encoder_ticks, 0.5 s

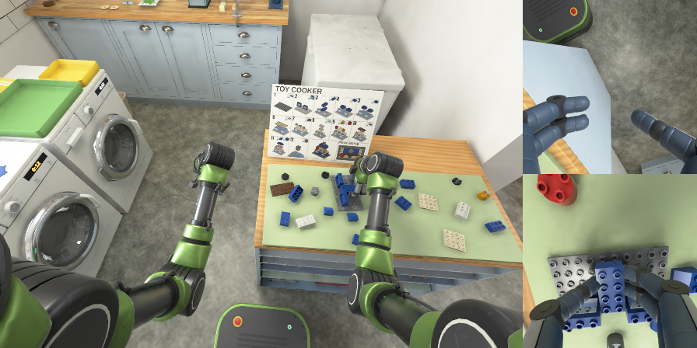R joints 11 13 92 12 -69 162, 601 -299 46, -3 1 -100, -99 -12 3, 21, tips 0 -18 146, 12 20 147, -12 19 147. L joints -7 9 102 -36 -93 -120, 543 226 75, 0 0 -100, 49 87 0, 44, tips 0 31 129, 12 -30 130, -12 -30 131. Torso joints 711. Base. Camera 105 6 826, 56 5 -83, 9 -100 0
2173,2201,3096,2188,1261,3889,21,0,-18,146,12,20,147,-12,19,147,1964,2152,3213,1633,986,683,44,0,31,129,12,-30,130,-12,-30,131,711,0,0,2048

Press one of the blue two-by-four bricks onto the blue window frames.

2167,2199,3098,2191,1260,3887,6,0,-10,142,12,13,144,-12,13,145,1964,2152,3213,1633,986,683,44,0,31,129,12,-30,130,-12,-30,130,711,0,0,2048
